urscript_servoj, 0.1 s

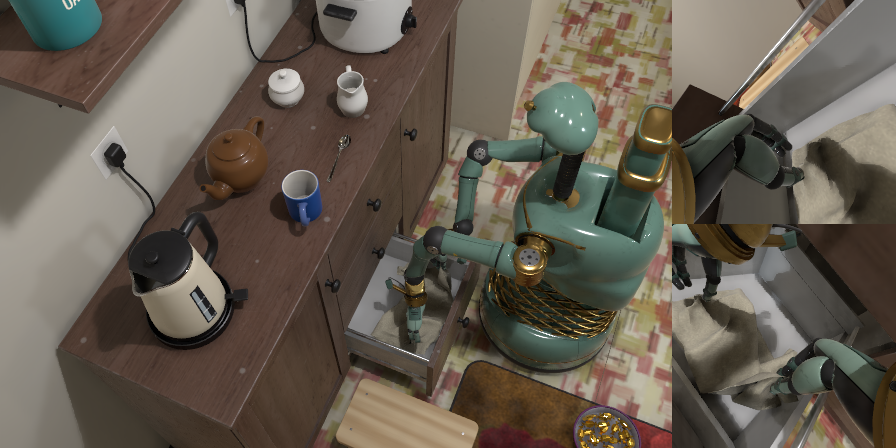R joints 88 -13 46 89 55 47 -63, 323 73 226, -25 4 -97, 95 20 -24, 0, tips 12 34 106, 17 41 105, 2 39 106. L joints 89 -1 -4 79 135 37 -27, 326 275 177, -6 -9 -99, 37 -93 6, 26, tips 13 -20 105, 17 -58 106, 3 -59 106. Torso joints 153. Camera 16 1059 2068, 30 -46 -84, -90 -42 -10
servoj([1.5342, -0.2198, 0.7972, 1.5583, 0.9577, 0.8231, -1.1017]) # right
rq_move(255) # right
set_thumb([0.012, 0.034, 0.106]) # right
set_index([0.017, 0.041, 0.105]) # right
set_middle([0.002, 0.039, 0.106]) # right
servoj([1.5552, -0.0245, -0.0747, 1.3773, 2.3644, 0.6418, -0.4641]) # left
rq_move(172) # left
set_thumb([0.013, -0.020, 0.105]) # left
set_index([0.017, -0.058, 0.106]) # left
set_middle([0.003, -0.059, 0.106]) # left
set_torso([0.153])

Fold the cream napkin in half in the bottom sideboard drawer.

set_thumb([0.014, 0.049, 0.101]) # right
set_index([0.016, 0.032, 0.101]) # right
set_middle([0.004, 0.034, 0.104]) # right
servoj([1.5433, -0.0194, -0.0696, 1.3541, 2.3724, 0.6570, -0.4656]) # left
rq_move(171) # left
